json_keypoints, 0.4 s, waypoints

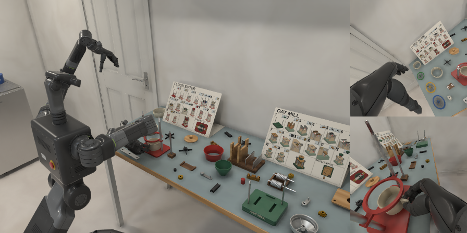R 462 -31 44, 76 3 -65, 0 -100 -4, 2, tips 15 36 125, 25 52 125, 5 52 124, -10 43 56, -22 42 51. L 467 250 492, 0 0 -100, -100 0 0, 96, tips 15 12 123, 21 -106 124, 4 -106 125, -13 -107 122, -28 -104 102. Base. Camera -411 -1215 991, 61 64 -46, 70 -71 -6
{"right": {"points": [370.7, -34.2, 121.6, 462.2, -20.2, 44.5, 462.3, -41.8, 43.7], "thumb": [15.2, 35.7, 124.5], "index": [25.1, 52.2, 124.9], "middle": [5.2, 52.4, 124.4], "ring": [-9.9, 42.9, 55.7], "little": [-21.7, 41.5, 50.9]}, "left": {"points": [466.6, 250.6, 611.9, 408.7, 250.4, 491.9, 524.7, 250.5, 492.0], "thumb": [15.0, 12.0, 123.1], "index": [21.1, -105.7, 124.2], "middle": [4.0, -106.2, 125.3], "ring": [-12.6, -106.9, 121.5], "little": [-28.1, -104.4, 102.2]}, "base": [0.0, 0.0, 0.000]}

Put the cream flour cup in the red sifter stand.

{"right": {"points": [377.0, -36.3, 121.3, 468.3, -21.7, 44.2, 468.7, -41.7, 43.4], "thumb": [23.6, 71.2, 106.4], "index": [19.8, 38.2, 118.8], "middle": [5.2, 38.0, 116.3], "ring": [-10.0, 43.1, 55.3], "little": [-21.3, 41.5, 51.0]}, "left": {"points": [466.8, 250.5, 612.0, 408.8, 250.4, 492.0, 524.8, 250.5, 492.0]}}
